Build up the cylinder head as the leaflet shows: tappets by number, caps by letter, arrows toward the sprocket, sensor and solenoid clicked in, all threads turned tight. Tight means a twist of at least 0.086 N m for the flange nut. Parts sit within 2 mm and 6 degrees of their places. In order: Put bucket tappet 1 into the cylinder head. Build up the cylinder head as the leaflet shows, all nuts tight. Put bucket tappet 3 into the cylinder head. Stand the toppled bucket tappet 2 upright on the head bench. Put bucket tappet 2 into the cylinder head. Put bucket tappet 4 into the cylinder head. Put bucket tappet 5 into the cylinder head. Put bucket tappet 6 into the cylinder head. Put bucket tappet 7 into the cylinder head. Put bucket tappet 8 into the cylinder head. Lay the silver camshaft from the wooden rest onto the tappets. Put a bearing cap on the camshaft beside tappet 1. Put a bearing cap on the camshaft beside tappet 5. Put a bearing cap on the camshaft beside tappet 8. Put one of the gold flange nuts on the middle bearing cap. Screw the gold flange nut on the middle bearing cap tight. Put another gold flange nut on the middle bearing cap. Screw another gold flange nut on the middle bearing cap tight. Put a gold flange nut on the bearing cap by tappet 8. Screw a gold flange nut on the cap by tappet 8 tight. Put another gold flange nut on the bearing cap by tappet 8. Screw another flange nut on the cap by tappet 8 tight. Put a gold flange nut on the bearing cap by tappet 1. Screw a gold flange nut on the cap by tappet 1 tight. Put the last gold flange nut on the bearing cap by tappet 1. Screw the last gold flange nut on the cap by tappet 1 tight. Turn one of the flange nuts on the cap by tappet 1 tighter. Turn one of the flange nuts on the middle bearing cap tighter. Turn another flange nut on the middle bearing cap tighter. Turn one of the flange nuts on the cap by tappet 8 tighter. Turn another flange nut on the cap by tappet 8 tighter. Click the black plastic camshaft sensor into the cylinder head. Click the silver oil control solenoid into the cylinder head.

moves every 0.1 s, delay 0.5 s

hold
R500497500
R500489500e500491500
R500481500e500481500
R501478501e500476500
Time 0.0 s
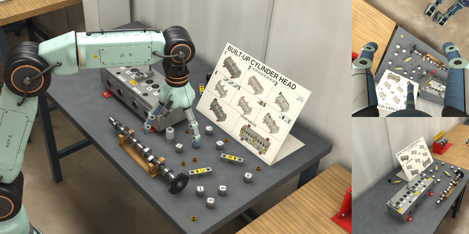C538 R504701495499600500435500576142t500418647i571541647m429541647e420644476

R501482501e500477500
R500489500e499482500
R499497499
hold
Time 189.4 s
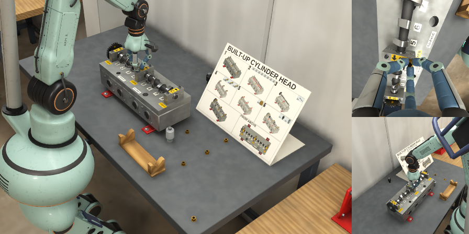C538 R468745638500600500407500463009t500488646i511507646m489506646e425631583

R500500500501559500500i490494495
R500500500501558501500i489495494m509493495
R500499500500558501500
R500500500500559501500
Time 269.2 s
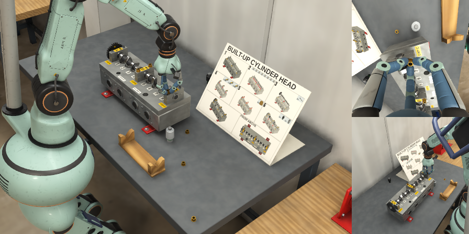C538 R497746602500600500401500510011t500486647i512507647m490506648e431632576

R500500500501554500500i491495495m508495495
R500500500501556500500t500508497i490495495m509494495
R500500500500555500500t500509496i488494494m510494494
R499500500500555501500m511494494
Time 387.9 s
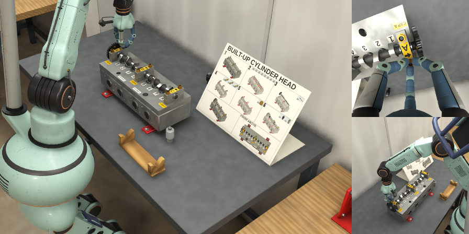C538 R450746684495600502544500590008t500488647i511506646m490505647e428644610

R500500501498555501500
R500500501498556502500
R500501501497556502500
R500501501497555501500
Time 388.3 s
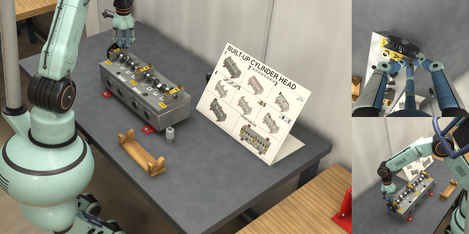C538 R449746684495600502593504535008t500488647i511506646m490505647e428644610

R500500501498552501500
R501500500499533501500
Ri489495494m511493493
hold
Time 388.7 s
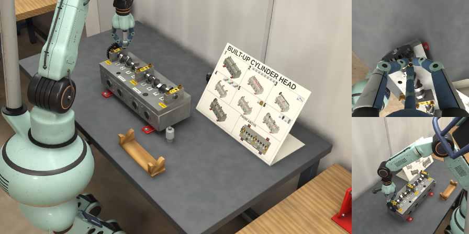C538 R449746684495600502588506452008t500488647i511506646m489505647e428644610

R500500500500500500500
hold
hold
Rt500507497i491497496m508494495
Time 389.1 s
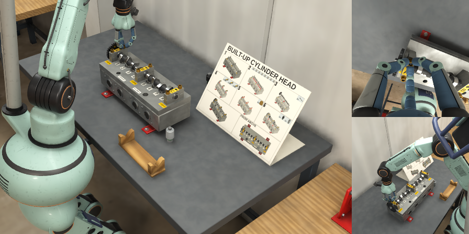C538 R449746685495600502546504411008t500488647i511506646m490506647e428644610

Rt500502499i497499499m503498499
Rt500499500i501501500m499501500
Rt500497500i503502500m497502500
Rt500496500i504502500m496502500
hold
Rt500497500i501501500
Rm499501500
hold
R500494500499500498500
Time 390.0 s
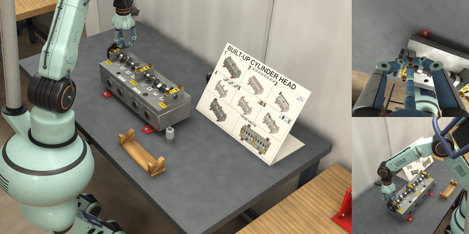C538 R449746685495600502545504411014t500485647i514507647m487507647e428644610

R500488501499500497500
R499486501499500497500
R500488500499500497500
R500493500499500498500
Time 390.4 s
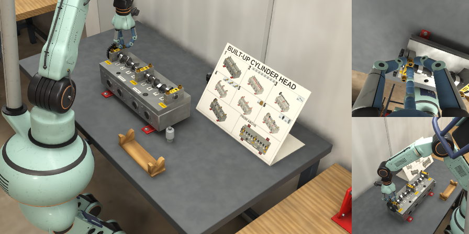C538 R449746685495600502545504411018t500483647i515508647m485508647e428644610

hold
hold
hold
Ri501501500
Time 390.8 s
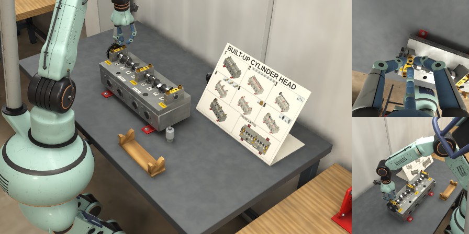C538 R449741685500600501545501411018t500483647i515508647m485508647e427642608

Rt500491503i508505503m492505503
Rt500470506i526515506m474515506
Rt500450503i544526503m456526503
Rt500449498i548528497m452528497
Rt500462494i535520494m465520494
hold
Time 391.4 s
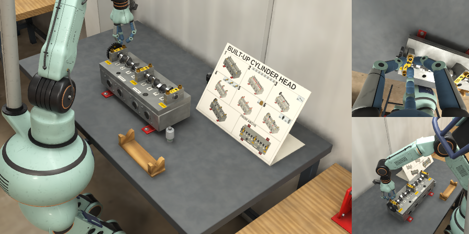C538 R449740685500600500545500411019t500482647i515509647m485509647e426642608

hold
hold
hold
R500497500t500506500i495497500m505497500
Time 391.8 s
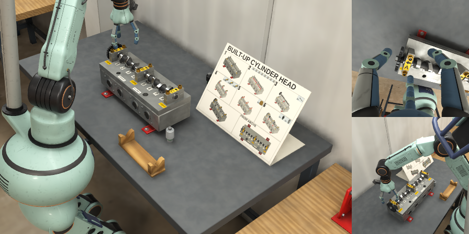C538 R449741685500600500545500411121t500431650i559534651m441534651e426642608

R500495500500499500500t500513500i490494500m510494500
R500496500500494500500i490495500
R500498500500488500500t500509499i491495499m509495499
R500500500500484500500t500506499i491495499m509495499
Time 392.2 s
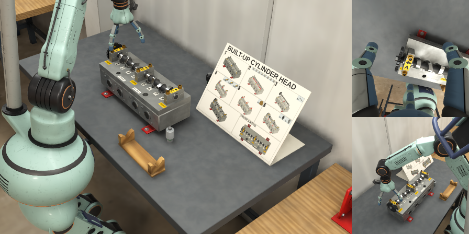C538 R449741685500600500545500411142t500418647i571541647m429541647e426642608

R500501500500482500500t500505500i491495500m509495500
R500501500500481500500t500505500i490494500m510494500
R500501500500482500500t500507500i489494500m511494500
R500501500501482499500t500508500i490494500m510494500
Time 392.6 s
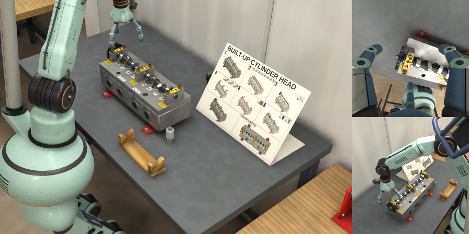C538 R449739685500600500551500414124t500430647i561535647m439535647e426642608

R500501500501482499500t500508500i490494500m510494500
R500501500500482500500t500508500i490494495m510494495
R500501500500482500500t500508500i490494492m510494492
R500501500500482500500t500509500i489494488m511494488
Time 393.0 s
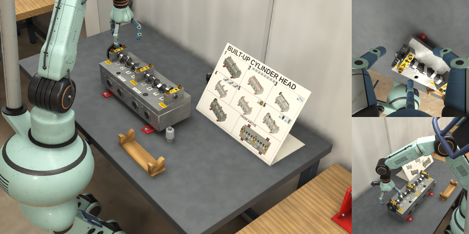C538 R449739685500600500573500431103t500437647i550529647m450529647e426642608

R500500500500482500500t500511497i489494490m511494490
R500501500500482500500t500512493i490494493m510494493
R500501500501483500500t500512490i491494497m510495497
R500501500501483500500t500512489i495497499m506497499
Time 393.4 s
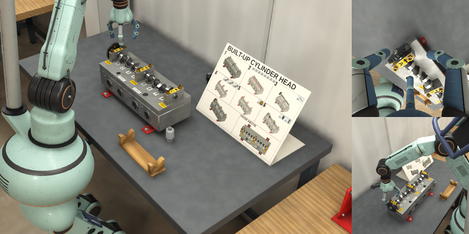C538 R449740685500600501589500454077t500447646i537522644m463521644e426642608

R501501500500482500500t500511492i495497500m505497500
R501501500500482500500t500508496i496498500m504497500
R500501500500482500500t500506499i496498500m504498500
R500501500500482500500t500505500
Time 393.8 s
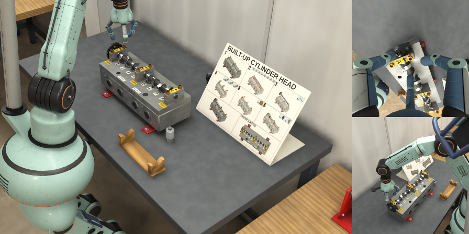C538 R449740685500600501598500481049t500460642i525514633m475514633e426642607

R500501500501482500500t500505500i498499500
R500501500501482500500t500503499i499500499m501499499
R500502500500481500500t500504498i497498498m503498498
R500502500500482500500t500500499i499499499m501499499
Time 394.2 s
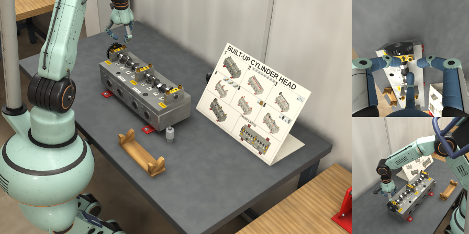C538 R450741685499600502600501508031t500473633i519511633m481511633e426642608

R500501500500482500500t500502499i497498498m503498498
R500501500500482500500t500502501i501501501m499501501
R500502500500482500500t500501500i499499500m501499500
R500503500500482500500t500503499i496498499m503498499
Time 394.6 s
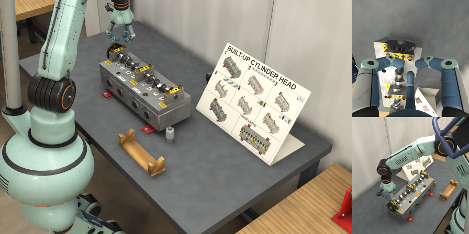C538 R449741685499600502593500536024t500478632i517510632m484510632e427642608

R500503500500482500500t500500501i501501501m498501501
R500503500501482500500
R500503500501483501500
R500505500500488500500
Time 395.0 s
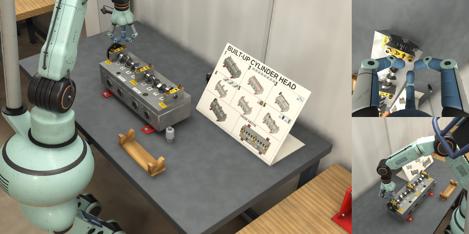C538 R449742685498600502578501563020t500481632i515509631m485509632e427642608

R500507500499494500500
R500507500
R500506500
hold
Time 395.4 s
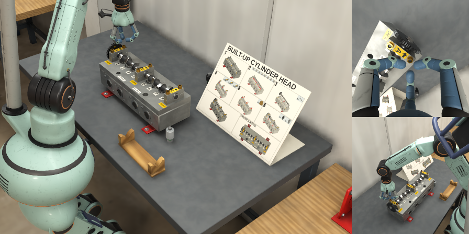C538 R449743685497600502560500580021t500481633i515509632m484509632e427643609

hold
hold
R500507500501498500500t500502499i499499499m502499499
R501513500501497500500t500505498i495497497m506497497
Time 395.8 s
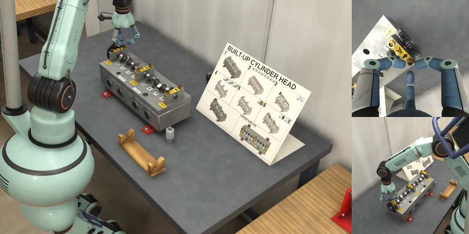C538 R449746685496600501553501585022t500481633i516510632m483510632e428644610

R501510500t500505500i496498500m504498500
R500503501500499499500t500504501i497498501m503498501
Rt500503501i498499502m502499502
Rt500499500i497498501m503498501
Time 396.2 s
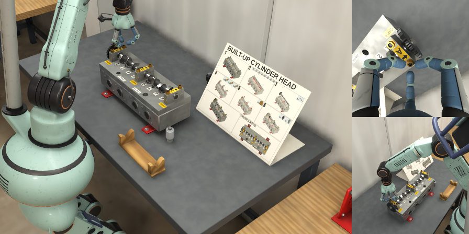C538 R449747685496600501553501585022t500481633i516510632m483510632e428644610

Ri496497500m504498500
Ri500499500m505497500
Rt500508496i491495493m509495493
Rt500516490i482490483m517490483
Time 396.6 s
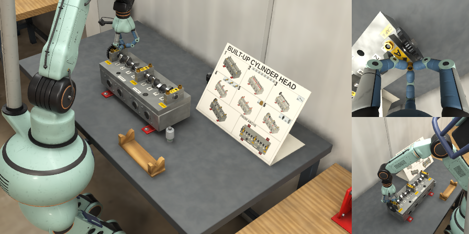C538 R449750685497600502551500586012t500486633i512507632m488507632e428645611

Rt500520485i476487475m523487474
R500500500500501500500t500515489i480489482m519489481
R500500500500506501500t500513491i483490485m517490484
R500500500500512501500
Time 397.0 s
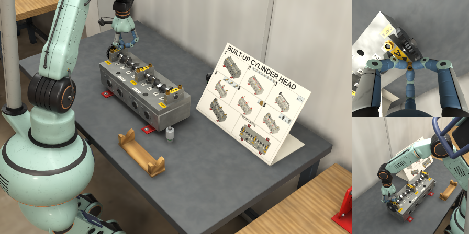C538 R450750685497600502551500586010t500485632i511506633m490505633e428645611

R500500500500515500500
R500500500500515500500
R500500500500515500500
R500500500499514501500
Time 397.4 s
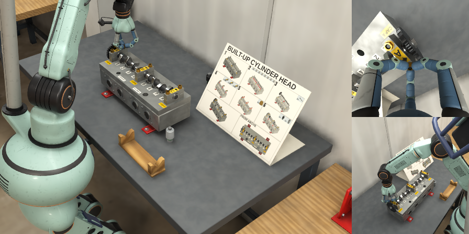C538 R450750685497600502552500585008t500487632i510506632m491506632e428645611

R500500501499514501500
R500500501500515500500t500515489i480489482m519489481
R500500501500515500500t500517487i478488480m521488479
R500500501500514501500t500518486i477487477m523487476
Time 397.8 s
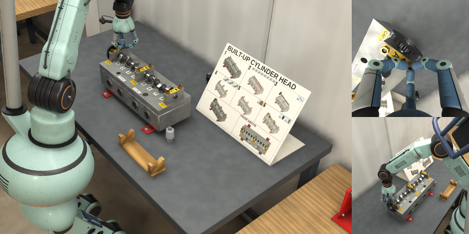C538 R450750685497600502570500572008t500487632i510506632m491506632e428644611

R500500501500515501500
R500500501499515500500t500518485
R500499501499515500500
R500499501500514500500
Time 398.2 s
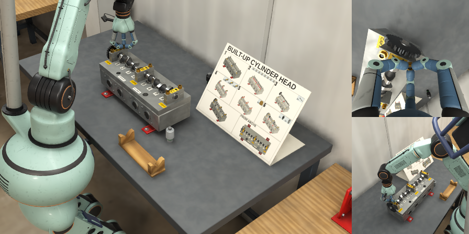C538 R450750685497600502584501555008t500487632i510506632m491506632e428645611

R500500501500509500500
hold
hold
Rt500514489i480490484m518489483
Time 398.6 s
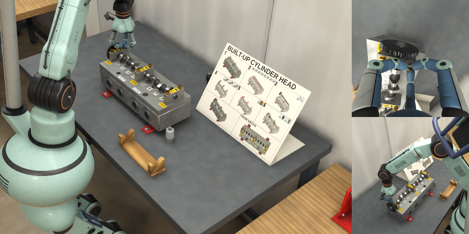C538 R450750685497600501594502535008t500487632i511506632m491506632e428645611

Rt500505497i492496495m507496495
Rt500499500i501500500m499500500
R500500501t500497500i503502500m497502500
Rt500495500i505503500m496503500
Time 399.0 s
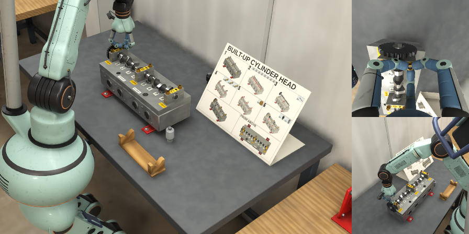C538 R450750684498600501597502525008t500487632i511505632m491506632e428645611

Rt500494500i505504500m494503500
Rt500495500i503503500m495502500
Rt500495500
R499498500t500496501
R497491499
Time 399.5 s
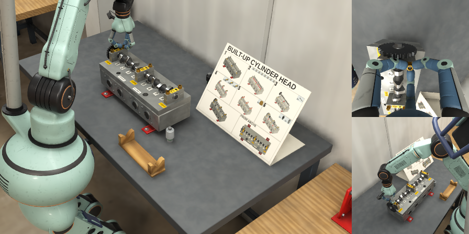C538 R450750685497600501597502525015t500484632i514507632m488508633e428645611

R493484496501502500500
R482486486501508499500t500501500
R473493478501512498500t500503500
R475501481501510499500
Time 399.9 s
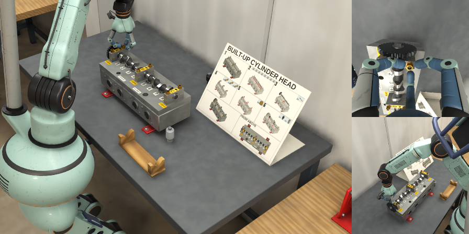C538 R450750685497600501597502525023t500479632i516510632m484510633e428645611

R484507487500506500500t500502500
R493506494
hold
hold
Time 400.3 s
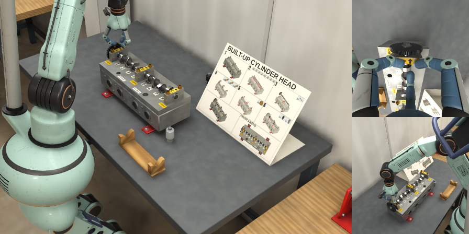C538 R442744679499600503599500515023t500479633i516510632m484510633e424639603

R500507500500500500500m501499500
R500512500500501500500t500503499i497498499m504498498
R500509500t500505500i496498501m504497500
Ri497497501m504497500
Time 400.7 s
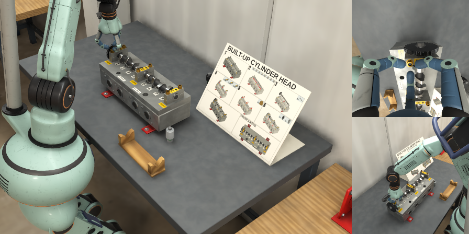C538 R438746676500600504600500510022t500481633i516510632m484510633e422637601

Rt500504501i497497501m503498501
Rt500504500i496497500m504498500
Rt500504500i496497500m504498500
Rt500502498i497498498m503499498
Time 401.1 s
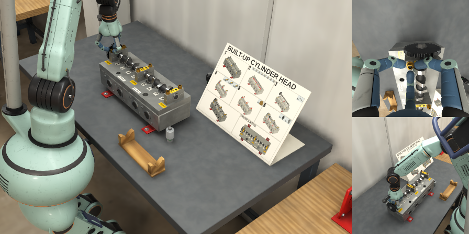C538 R438750675500600503600500509017t500483632i514509632m486508632e423638603

Rt500509493i488492489m512493490
Rt500516487i479488479m520488480
Rt500519484i476486474m524486475
Rt500518485i477486476m523487476
R500499500500504500500i477486477
